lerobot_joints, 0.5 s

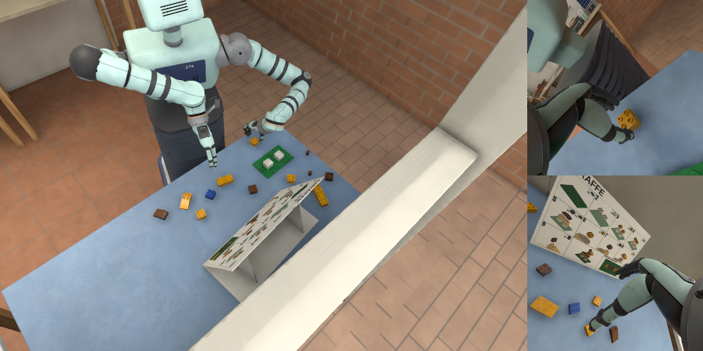R joints 142 41 -110 113 -116 71 -97, 484 3 246, 0 0 -100, 100 0 0, 81, tips 13 -10 103, 18 89 104, 3 89 105. L joints 31 62 -28 123 145 -125 -47, 305 240 41, 0 0 -100, 85 52 0, 48, tips 13 -8 105, 18 -69 106, 3 -69 105. Torso joints 180. Camera 1169 -124 1156, -50 24 -83, 36 93 6
{"right_j1.pos": 142.0, "right_j2.pos": 41.2, "right_j3.pos": -109.9, "right_j4.pos": 113.1, "right_j5.pos": -115.8, "right_j6.pos": 71.3, "right_j7.pos": -96.7, "right_grip.pos": 100, "right_thumb_x.pos": 12.6, "right_thumb_y.pos": -10.2, "right_thumb_z.pos": 103.3, "right_index_x.pos": 17.8, "right_index_y.pos": 89.0, "right_index_z.pos": 104.3, "right_middle_x.pos": 3.4, "right_middle_y.pos": 89.5, "right_middle_z.pos": 105.3, "left_j1.pos": 31.0, "left_j2.pos": 62.0, "left_j3.pos": -27.8, "left_j4.pos": 123.2, "left_j5.pos": 145.2, "left_j6.pos": -125.0, "left_j7.pos": -47.0, "left_grip.pos": 60, "left_thumb_x.pos": 12.8, "left_thumb_y.pos": -8.4, "left_thumb_z.pos": 104.9, "left_index_x.pos": 18.0, "left_index_y.pos": -69.0, "left_index_z.pos": 105.6, "left_middle_x.pos": 3.3, "left_middle_y.pos": -69.4, "left_middle_z.pos": 105.4, "t1.pos": 180.1}

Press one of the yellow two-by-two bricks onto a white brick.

{"right_j1.pos": 142.0, "right_j2.pos": 41.1, "right_j3.pos": -109.9, "right_j4.pos": 113.1, "right_j5.pos": -115.8, "right_j6.pos": 71.3, "right_j7.pos": -96.7, "right_grip.pos": 100, "right_thumb_x.pos": 12.6, "right_thumb_y.pos": -10.2, "right_thumb_z.pos": 103.3, "right_index_x.pos": 17.8, "right_index_y.pos": 89.0, "right_index_z.pos": 104.3, "right_middle_x.pos": 3.4, "right_middle_y.pos": 89.4, "right_middle_z.pos": 105.3, "left_j1.pos": 30.7, "left_j2.pos": 61.7, "left_j3.pos": -27.8, "left_j4.pos": 123.0, "left_j5.pos": 144.4, "left_j6.pos": -125.0, "left_j7.pos": -47.2, "left_grip.pos": 61, "left_thumb_x.pos": 12.6, "left_thumb_y.pos": -8.5, "left_thumb_z.pos": 104.9, "left_index_x.pos": 18.0, "left_index_y.pos": -69.2, "left_index_z.pos": 105.6, "left_middle_x.pos": 3.4, "left_middle_y.pos": -69.5, "left_middle_z.pos": 105.4, "t1.pos": 180.2}
